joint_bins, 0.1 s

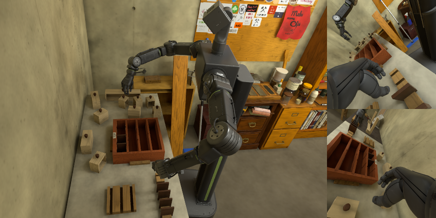R joints 61 50 -75 92 93 -51 -37, 526 -163 231, 0 0 -100, 36 93 1, 30, tips 13 18 105, 20 61 105, 5 61 105, -8 34 55, -18 33 50. L joints 14 90 -64 101 138 -38 -111, 285 391 130, 1 -1 -100, -19 98 -1, 26, tips 12 -20 104, 20 -58 105, 5 -59 106, -8 -34 55, -18 -33 50. Torso joints 941. Base. Camera 338 1079 1068, -3 -79 -61, -100 -2 9

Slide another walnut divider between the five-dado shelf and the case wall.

128 128 128 128 128 128 128 96 128 128 128 128 128 128 128 128 128 128 128 128 128 128 128 127 124 127 123 129 128 124 83 128 128 128 128 128 128 128 128 128 128 128 128 128 128 128 128 128 128 128
